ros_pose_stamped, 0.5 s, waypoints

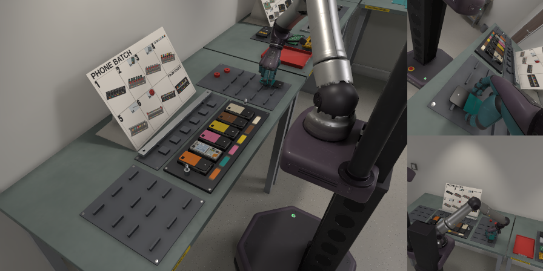R 369 -349 11, 0 -8 -100, -3 100 -8, 51, tips 15 14 124, 23 80 125, 6 80 125, -10 40 66, -21 39 60. Camera 5 819 737, 39 -64 -67, -85 -52 0
pose: {position: {x: 0.3689, y: -0.3488, z: 0.0111}, orientation: {x: -0.016, y: 0.999, z: -0.039, w: 0.001}}
gripper: {position: 0.0513}
thumb: {thumb_x: 0.0147, thumb_y: 0.0139, thumb_z: 0.1243}
index: {index_x: 0.0234, index_y: 0.0804, index_z: 0.1250}
middle: {middle_x: 0.0061, middle_y: 0.0801, middle_z: 0.1249}
ring: {ring_x: -0.0101, ring_y: 0.0400, ring_z: 0.0663}
little: {little_x: -0.0211, little_y: 0.0388, little_z: 0.0599}

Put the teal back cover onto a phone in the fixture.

pose: {position: {x: 0.3706, y: -0.3477, z: 0.0071}, orientation: {x: -0.016, y: 0.999, z: -0.035, w: 0.003}}
gripper: {position: 0.0517}
thumb: {thumb_x: 0.0147, thumb_y: 0.0137, thumb_z: 0.1243}
index: {index_x: 0.0234, index_y: 0.0806, index_z: 0.1250}
middle: {middle_x: 0.0061, middle_y: 0.0802, middle_z: 0.1248}
little: {little_x: -0.0208, little_y: 0.0387, little_z: 0.0600}
